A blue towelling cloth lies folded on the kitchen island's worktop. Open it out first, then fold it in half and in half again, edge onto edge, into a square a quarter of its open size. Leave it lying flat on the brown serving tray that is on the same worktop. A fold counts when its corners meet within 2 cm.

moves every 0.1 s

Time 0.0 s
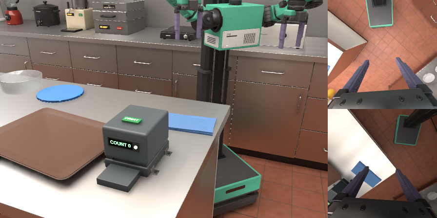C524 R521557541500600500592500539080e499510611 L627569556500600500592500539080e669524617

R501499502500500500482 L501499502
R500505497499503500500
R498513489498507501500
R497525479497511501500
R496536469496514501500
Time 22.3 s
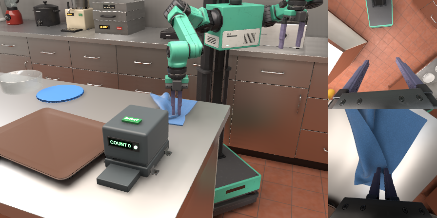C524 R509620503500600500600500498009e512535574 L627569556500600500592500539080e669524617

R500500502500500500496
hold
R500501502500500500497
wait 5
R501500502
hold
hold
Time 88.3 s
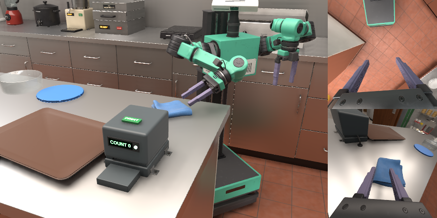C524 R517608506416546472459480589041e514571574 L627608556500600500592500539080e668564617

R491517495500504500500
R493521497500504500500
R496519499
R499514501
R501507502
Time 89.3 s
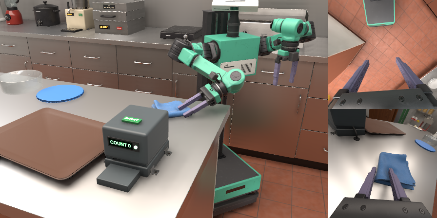C524 R514618504414546477464479591033e516575572 L627608556500600500592500539080e668564617

R500499501500500499492
R500500501500500499492
R500500500500500500492
R500500500500500500492
R500501501500500499492
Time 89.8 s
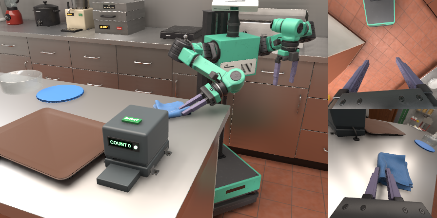C524 R514618504414546477464479591017e516575572 L627608556500600500592500539080e668564617

R500501501500500499492
hold
R501501500500499500493
hold
R500501500500500499500
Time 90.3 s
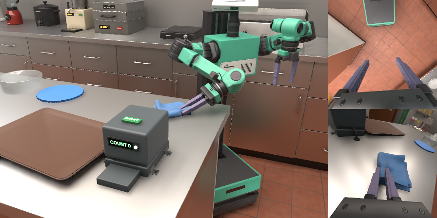C524 R514617504414546477464479591014e516575572 L627608556500600500592500539080e668564617

hold
R500501501500500499494
hold
hold
R500493501
R499483502
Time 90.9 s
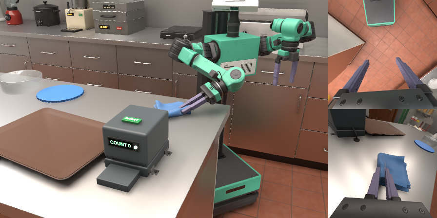C524 R514615504415547477464479591013e515575572 L627609556500600500592500539080e668564617

R498471504
R496462505499499500500e495488507
R489456502498496501500e491488510
R480454499498495502500
R471459494498493503500e481505512
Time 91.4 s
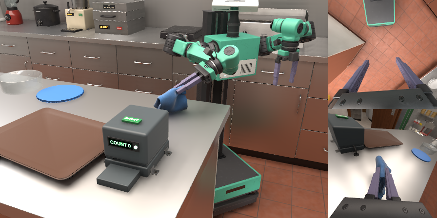C524 R507594504416546470458481589013e510570578 L627608556500600500592500539080e669564617

R464466489497492503492e478515512
R458472487497491503500e478520512
R456475486496490504500e479522513
R454478487496489504495
R452482488496489505500
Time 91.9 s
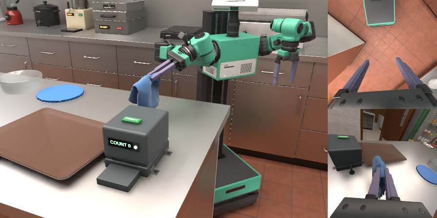C524 R483581496421540453444482581012e498580585 L627608556500600500592500539080e669564617

R451488490496489505495
R450493491496489504500
R449496491496488504500
R449498492496489505500
R449499493497489505500
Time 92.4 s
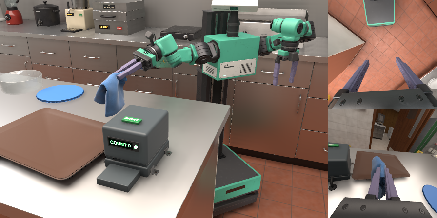C524 R454579491429532437430482569012e490590595 L627608556500600500592500539080e669564617

R449499493497490504500
R449499492497491504500
R451500490497491504500
R459500487498493503500
R468500485498495502500
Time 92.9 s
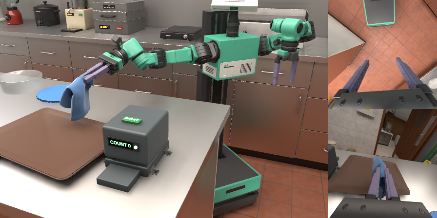C524 R428579484438526426421480558012e490590595 L627608556500600500592500539080e669564617

R479499486
R489498488499499501500
R497498494
R501499499
hold
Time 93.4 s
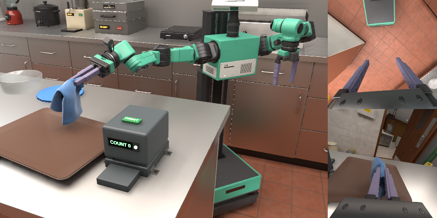C524 R423579480439524425421480558012e494585588 L627608556500600500592500539080e669564617

hold
hold
hold
R502498502
R503498502
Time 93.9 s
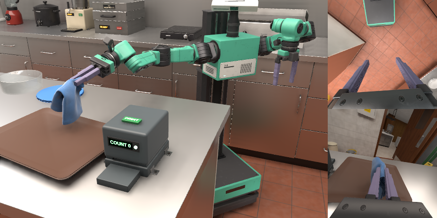C524 R424579480439524425421480558012e495585588 L627608556500600500592500539080e669564617

hold
hold
hold
hold
hold
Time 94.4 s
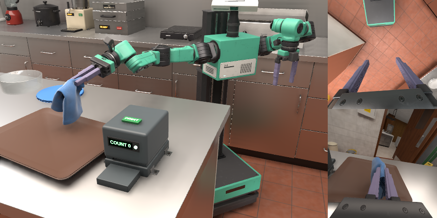C524 R424579480439524425421480558012e494585588 L627608556500600500592500539080e669564617

hold
hold
R505503496500499501500
R511507490500498501500
R516510486500497501500
